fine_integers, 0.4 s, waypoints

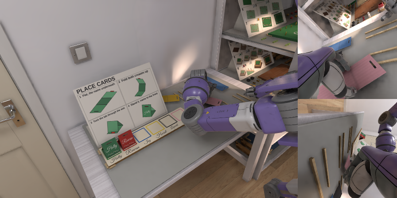R 421 -191 871, 86 6 -50, -9 99 -4, 0, tips 22 44 81, 17 48 125, 6 44 74, -10 40 66. L 555 -25 848, 1 -1 -100, -40 92 -1, 48, tips 15 -16 124, 21 -76 125, 4 -83 125, -12 -74 121. Base. Camera -77 703 1531, 71 -40 -58, -54 -84 -9
42123,-19131,87074,-1243,20910,142,0,2152,4400,8051,1710,4826,12468,594,4382,7440,-972,3980,6644,55468,-2513,84797,-6453,30696,-206,4789,1525,-1628,12411,2121,-7561,12462,404,-8273,12536,-1245,-7445,12142,0,0,0

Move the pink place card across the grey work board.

42117,-19114,87072,-1242,20912,141,0,2151,4410,8058,1700,4741,12399,591,4367,7497,-974,3980,6636,54007,-2150,85009,-2626,31258,-105,3346,1514,-2134,12349,2123,-7542,12459,418,-7796,12444,-1247,-7426,12138,-20,-11,0
